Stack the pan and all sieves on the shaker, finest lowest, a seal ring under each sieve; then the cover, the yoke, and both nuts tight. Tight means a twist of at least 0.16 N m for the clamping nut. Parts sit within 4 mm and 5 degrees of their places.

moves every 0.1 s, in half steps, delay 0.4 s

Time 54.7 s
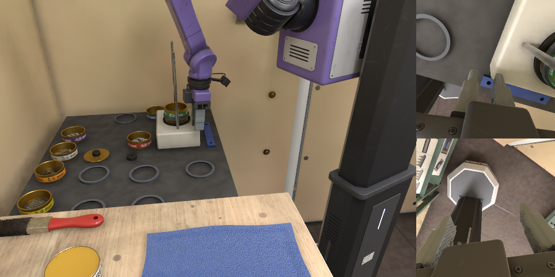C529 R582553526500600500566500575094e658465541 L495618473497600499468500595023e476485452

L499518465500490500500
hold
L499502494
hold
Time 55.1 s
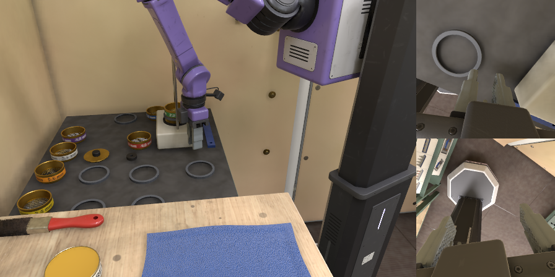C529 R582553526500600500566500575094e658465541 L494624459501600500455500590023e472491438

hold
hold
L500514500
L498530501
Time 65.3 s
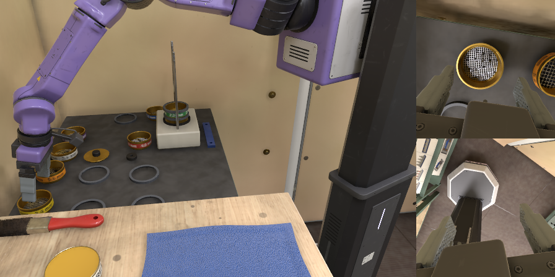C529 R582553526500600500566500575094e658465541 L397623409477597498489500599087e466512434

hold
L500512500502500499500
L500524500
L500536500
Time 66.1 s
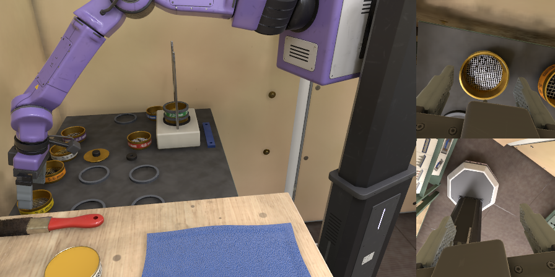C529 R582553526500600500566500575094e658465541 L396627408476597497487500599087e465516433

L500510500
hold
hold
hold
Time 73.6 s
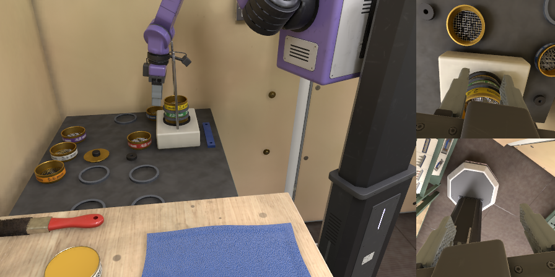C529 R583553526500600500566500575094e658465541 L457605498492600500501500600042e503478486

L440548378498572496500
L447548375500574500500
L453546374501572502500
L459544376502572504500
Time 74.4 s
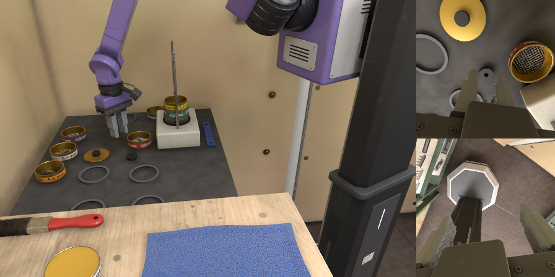C529 R582553526500600500566500575094e658465541 L435618464502600499569499572024e475490458

L492518464501520502500
hold
hold
hold
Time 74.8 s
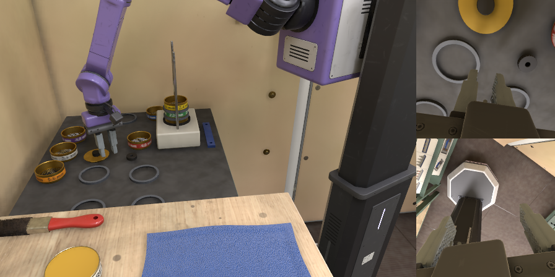C529 R582553526500600500566500575094e658465541 L431624449500600500587500550024e470495445

hold
L500514500
L500528500
L500542500
L498548501
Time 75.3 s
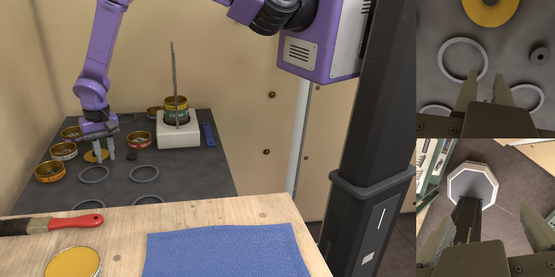C529 R582553526500600500566500575094e658465541 L430625447500600500589500546024e470496443

L498546501
L498540501
L499526498
L500514500
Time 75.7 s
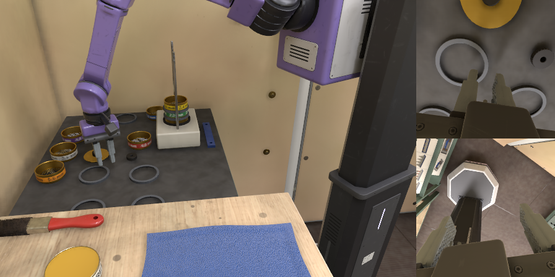C529 R582553526500600500566500575094e658465541 L430630447500600500589500546024e468501443

hold
hold
hold
L502500499500500500482
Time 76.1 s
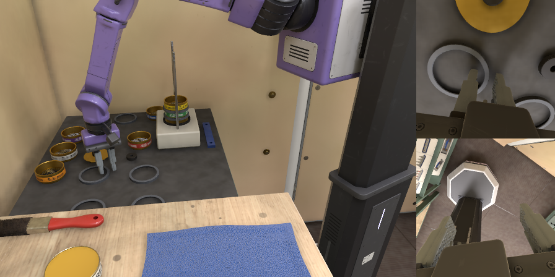C529 R582553526500600500566500575094e658465541 L430636447500600500589500546024e467505443

hold
hold
hold
hold
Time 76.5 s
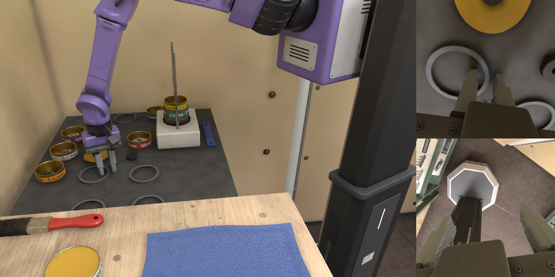C529 R582553526500600500566500575094e658465541 L430636447500600500589500546023e467506443

hold
L505480506
L512458516
L524434533498498501500
L538422548497498499500
L549414565
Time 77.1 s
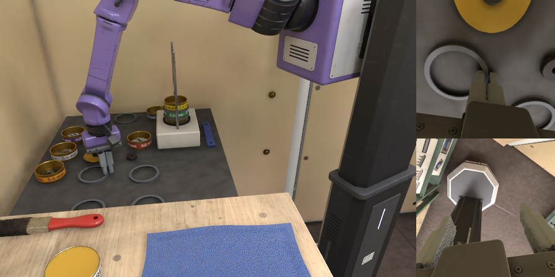C529 R582553526500600500566500575094e658465541 L430636447500600500589500546006e467505443

L557408579496498497500
L563406590
L567406594e573416574
L570410595499498498500
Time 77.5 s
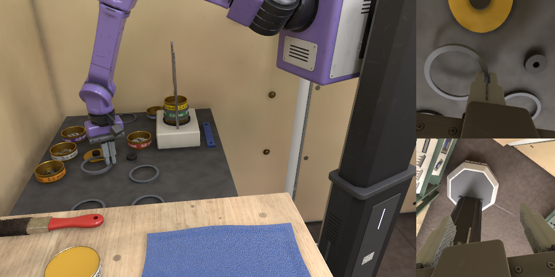C529 R582553526500600500566500575094e658465541 L434627452500600500588501547006e471494448

L572412596
L578416598
L582420598
L588428598502502499500
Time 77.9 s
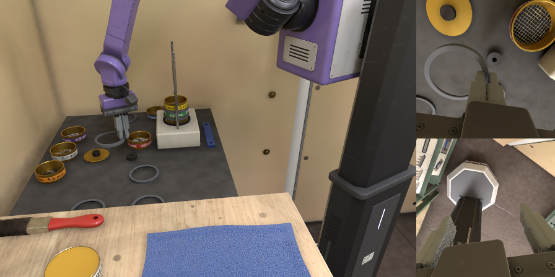C529 R582553526500600500566500575094e658465541 L443612466500600498588501548006e482480459

L593436593503502501500
L593452584504504500500
L588470573505504502500
L581492568
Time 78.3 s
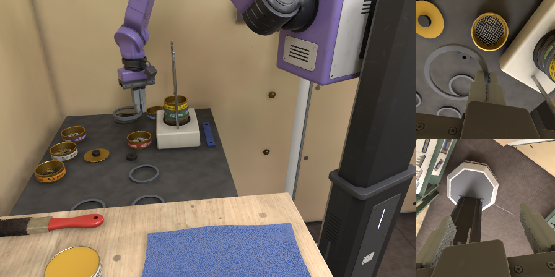C529 R582553526500600500566500575094e658465541 L455599481500600498588501548006e496469467

L576510563504504500500
L576526562502502499500
L573540556499502498500
L559544545
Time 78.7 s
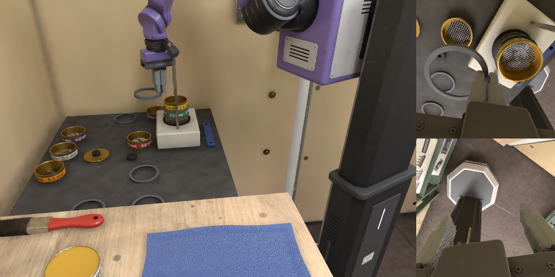C529 R583553526500600500566500575094e658465541 L470591494499600500588501547006e508464471

L541542531498500496500
L523528516
hold
hold
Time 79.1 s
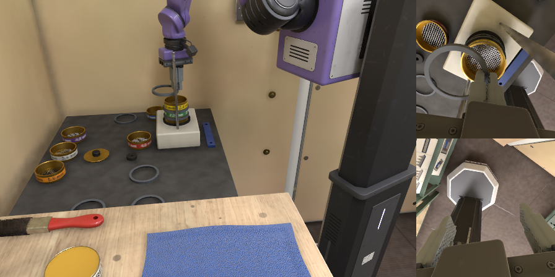C529 R582553526500600500566500575094e658465541 L481595504499600501589501546006e513467479

hold
hold
hold
L502502499
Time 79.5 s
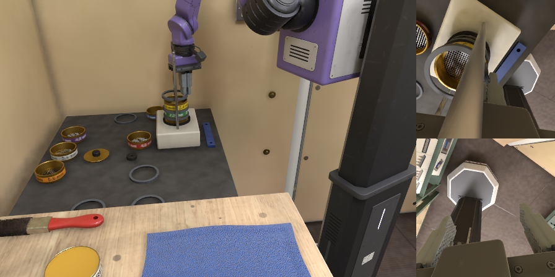C529 R582553526500600500566500575094e658465541 L485600507500600500589500546006e512469482

L502504499
L504508498
L502510499
L502512499
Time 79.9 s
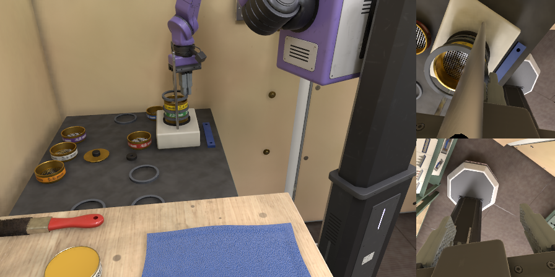C529 R582553526500600500566500575094e658465541 L485600507500600500589500546006e512469482

L500512500
L500510500
L500508500
hold
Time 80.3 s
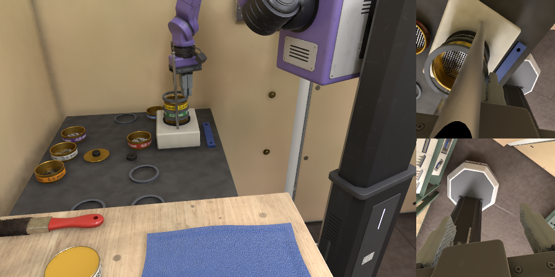C529 R582553526500600500566500575094e658465541 L486601507500600500589500546006e511470482

hold
L500500500500500500511
hold
hold
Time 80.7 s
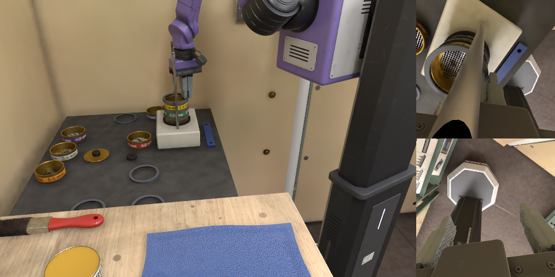C529 R582553526500600500566500575094e658465541 L486602507500600500589500546006e511471483

hold
hold
hold
L503484501501500502500
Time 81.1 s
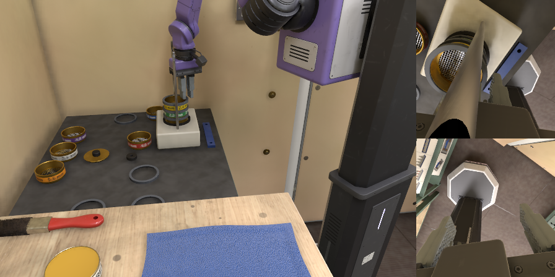C529 R582553526500600500566500575094e658465541 L486603507500600500589500546017e511471483

L506466504501502502500
L514440511504506505500
L523420520507510506500
L525402535511516504500
L520394548511520504500
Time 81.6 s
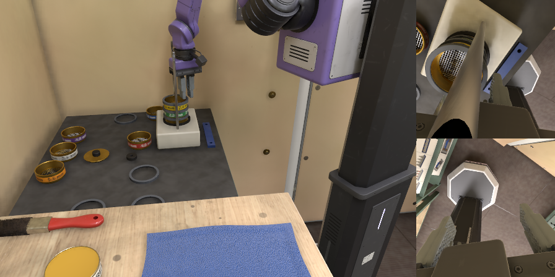C529 R582553526500600500566500575094e658465541 L486601507500600500589500546017e512470482

L509402560508524503500
L494416567505526502500
L476438576503528501500e503498496
L458458580503532501500e478512515
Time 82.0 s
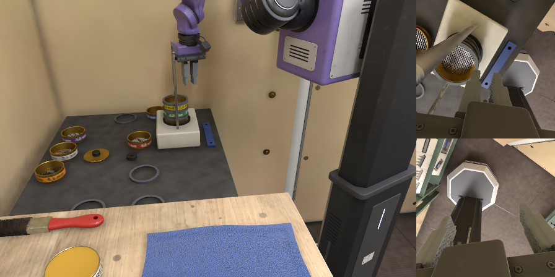C529 R583553526500600500566500575094e658465541 L489587511497600505592500539017e520461475

L442484578502534499500e456528528
L428506572504534500540e433540532
L415536563506534499540
L404560554509536500540
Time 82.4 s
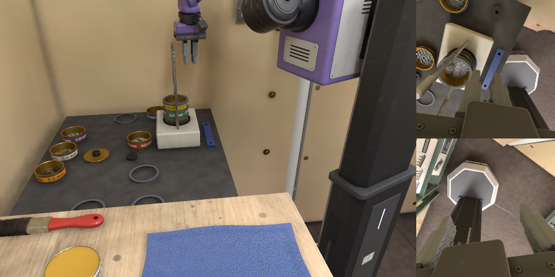C529 R583553526500600500566500575094e658465541 L487575523497600508597501525017e523459472

L401586543512534501531
L405602534516532501500
L417616526521528501500
L430624520522524500500
